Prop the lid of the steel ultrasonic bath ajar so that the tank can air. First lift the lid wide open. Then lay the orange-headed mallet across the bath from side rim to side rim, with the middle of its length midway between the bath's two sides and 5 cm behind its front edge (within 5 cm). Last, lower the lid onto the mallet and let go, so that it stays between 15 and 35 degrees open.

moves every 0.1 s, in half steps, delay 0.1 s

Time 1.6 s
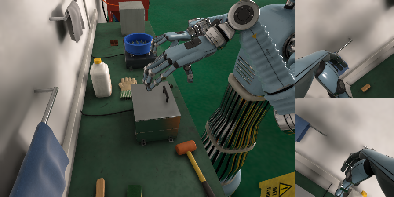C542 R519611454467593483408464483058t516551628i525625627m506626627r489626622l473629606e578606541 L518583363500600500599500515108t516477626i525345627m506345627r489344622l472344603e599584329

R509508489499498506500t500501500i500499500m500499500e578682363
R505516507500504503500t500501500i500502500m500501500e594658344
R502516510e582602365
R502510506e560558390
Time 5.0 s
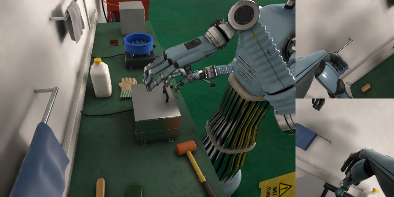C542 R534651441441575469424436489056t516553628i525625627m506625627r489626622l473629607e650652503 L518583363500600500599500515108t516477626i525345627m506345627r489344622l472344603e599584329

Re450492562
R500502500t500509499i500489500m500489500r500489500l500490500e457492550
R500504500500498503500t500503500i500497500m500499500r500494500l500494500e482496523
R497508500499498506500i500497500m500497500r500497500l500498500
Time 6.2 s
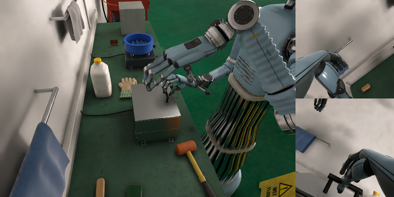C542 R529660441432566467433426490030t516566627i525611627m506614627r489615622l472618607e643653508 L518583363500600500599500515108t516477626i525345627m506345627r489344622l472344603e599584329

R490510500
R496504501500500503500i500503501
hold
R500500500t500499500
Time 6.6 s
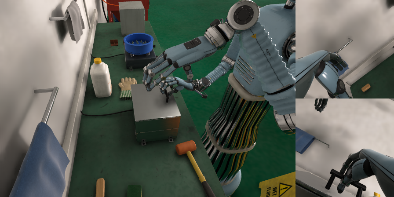C542 R527662441430562466437423490033t516565627i525614627m506614627r489615622l472618607e636653511 L518583363500600500599500515108t516477626i525345627m506345627r489344622l472344603e599584329

hold
R500500500
Rt500505502i500495500m500495501r500495500l500496500
hold
Rt500504500i500495500m500495500r500495500l500496500
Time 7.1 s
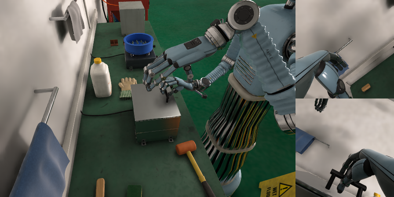C542 R527662440429562466437423490028t516567628i525612628m506612627r489613623l472616607e636653511 L518583363500600500599500515108t516477626i525345627m506345627r489344622l472344603e599584329

Rt500505498i500495500m500495500r500495500l500495500
Rt500510498i500495500m500495500r500495500l500495500
Rt500504499i500495500m500495500r500495500l500495500
Rt500501499i500495500m500495500r500495500l500495500
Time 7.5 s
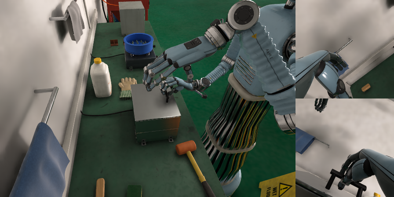C542 R527662440430562466437423490014t516576627i525606628m506606627r489607623l472610606e636653511 L518583363500600500599500515108t516477626i525345627m506345627r489344622l472344603e599584329

Ri500495500m500495500r500495500l500495500
Rt500495501i500495500m500495500r500495500l500495500
Ri500495500m500495500r500495500l500495500
Ri500500499m500495500r500495500l500495500
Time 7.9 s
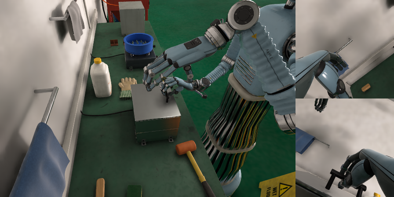C542 R526662440429562466437423490011t516573627i525601628m506600627r489601623l472604607e636653511 L518583363500600500599500515108t516477626i525345627m506345627r489344622l472344603e599584329

Rm500495500r500495500l500495500
Rt500501500i500498499m500500499r500495500l500499500
Rt500506498i499494499m500500499l501499499
Rt501510497i499492499m500499499r500498499l501498499
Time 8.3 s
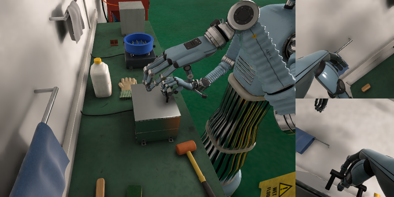C542 R526662440429562466437423490011t516571628i525600627m506596627r489595623l472601607e636653511 L518583363500600500599500515108t516477626i525345627m506345627r489344622l472344603e599584329

Rt501514496i498490498m500497499r500497499l500498499
Rl500499500
Rt501512494i498488497m500494499
Ri498488497m500494499r500498499l500498500
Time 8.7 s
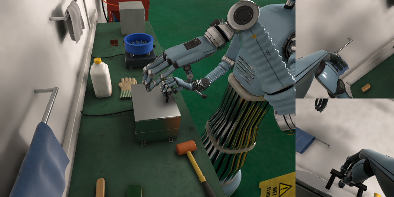C542 R526662440430563466437423490002t516577626i524597628m506595626r489594622l472601606e636653511 L518583363500600500599500515108t516477626i525345627m506345627r489344622l472344603e599584329

Rt501510495i498488496m500494499r500498499
Ri499491497l500499500
Rl500498500
Rr500499500
R506494501l500499500
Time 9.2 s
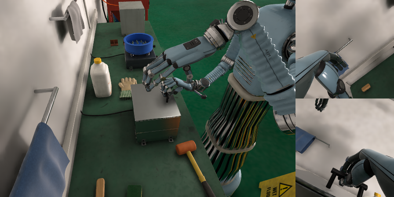C542 R526663440430563467436423490000t517581625i525593627m507590626r489591621l472601606e636653511 L517583363500600500599500515108t516477626i525345627m506345627r489344622l472344603e599584329

R503494500499500498500l500498500
R498492501501500494500r500499500
R496486501500500490500
R494478502501500487500
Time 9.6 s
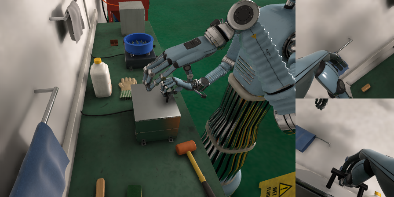C542 R525663440432565467434426490000t517581625i525591627m507590626r489590621l472600606e637653509 L518583363500600500599500515108t516477626i525345627m506345627r489344622l472344603e599584329

R492468503501502487500e531506457
R491460504501502487500e486500508
R485456503502500482500e434492563
R481456501504500475500
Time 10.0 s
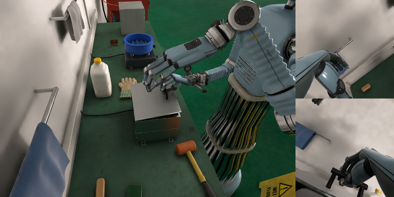C542 R523657440439572468426433490000t517581625i524591627m507590626r489590621l472600606e640654504 L518583362500600500599500515108t516477626i525345627m506345627r489344622l472344603e599584329

R477456499507500471500
R473452497505498469500
R471452493505498469500
R467456494507500471500l500499500
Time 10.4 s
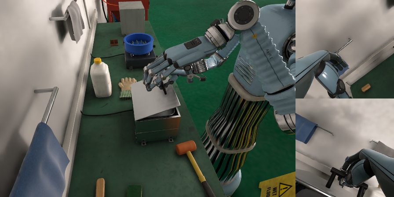C542 R519648440456585470414451487000t516581625i524590627m507590626r489590621l472600606e618650516 L518583363500600500599500515108t516477626i525345627m506345627r489344622l472344603e599584329

R465456495507500471500
R462458495506500474500
R458460493506500477500l500499500
R457462494504500478500e416458481
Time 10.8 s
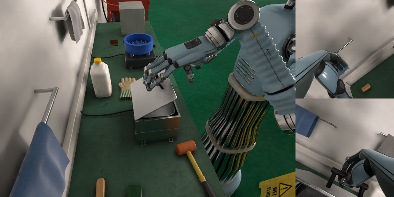C542 R512640438475593473406470485000t516581624i524590626m507590626r489590621l472599606e598644515 L518583363500600500599500515108t516477626i525345627m506345627r489344622l472344603e599584329

R455464495503502481500
R453466496503502481500l500499500
R455470495503502481500
R456476496505502482500
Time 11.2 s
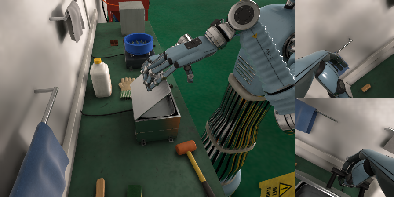C542 R504633437490596475402486484000t516581624i524590626m507590626r489590621l472598606e582635510 L518582363500600500599500515108t516477626i525345627m506345627r489344622l472344603e599584329

R460480499503502483500
R464484501502502486500l500499500
R468488500503502491500
R476492500503502493500
